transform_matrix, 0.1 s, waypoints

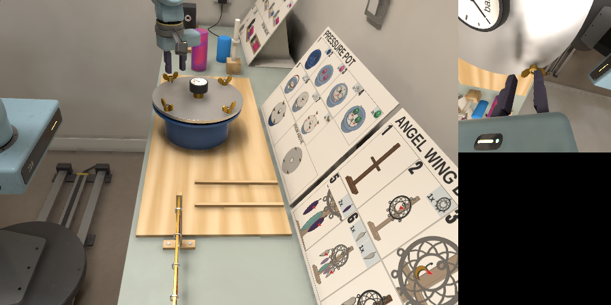R 513 118 163, 0 0 -100, -85 -53 0, 30. Base. Camera 565 -737 549, 11 79 -60, 99 -8 8
matrix: 0.530 -0.848 0.002 0.513 -0.848 -0.530 -0.004 0.118 0.005 0.000 -1.000 0.163; gripper: 0.030
base: 0.000 0.000 0.000

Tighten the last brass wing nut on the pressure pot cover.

matrix: 0.934 -0.357 0.005 0.514 -0.357 -0.934 -0.002 0.118 0.006 0.000 -1.000 0.162
